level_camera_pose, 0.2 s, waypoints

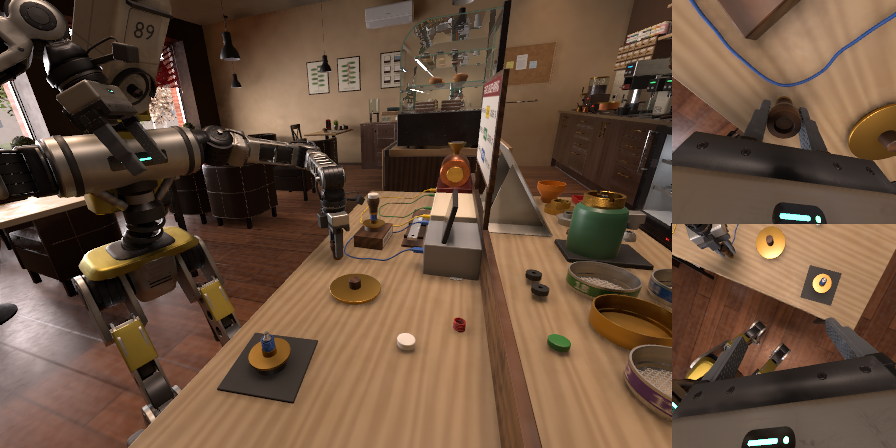R -317 62 506, 41 90 11, 26 0 -97, 110. L -21 378 781, 0 100 0, 31 0 -95, 38. Base. Camera 406, -2 36 93, 100 6 0
R421516376541590511526500403110 L495595445500600500531500405038 B500500500

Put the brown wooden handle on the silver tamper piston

L495594445500600500531500405028
